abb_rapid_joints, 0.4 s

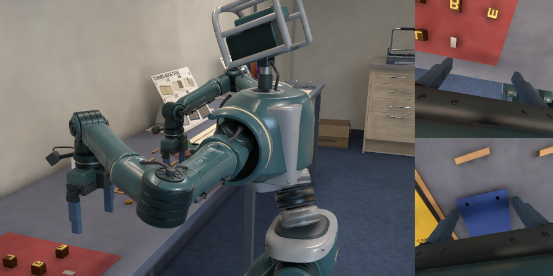R joints 108 51 -117 119 -86 74 68, 390 -206 22, 0 -1 -100, -5 -100 1, 100. L joints 116 92 -102 126 -82 102 34, 311 388 115, 0 0 -100, -2 -100 0, 109. Torso joints 335. Base. Camera -267 1193 557, 35 -90 -26, -93 -36 0
T_ROB_R: MoveAbsJ [108.3,50.7,-117.3,119.4,-86.1,73.7,68.3], vmax, fine, tool0;
T_ROB_R: g_MoveTo 99.9;
T_ROB_L: MoveAbsJ [116.3,92.1,-101.9,126.3,-82.3,102.0,33.8], vmax, fine, tool0;
T_ROB_L: g_MoveTo 108.9;
Set_torso [334.6];
Set_base [0.0,0.0,0.0];

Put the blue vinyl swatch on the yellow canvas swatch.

T_ROB_R: MoveAbsJ [107.6,50.6,-117.6,119.3,-86.9,73.1,68.5], vmax, fine, tool0;
Set_base [-0.1,-0.1,0.0];
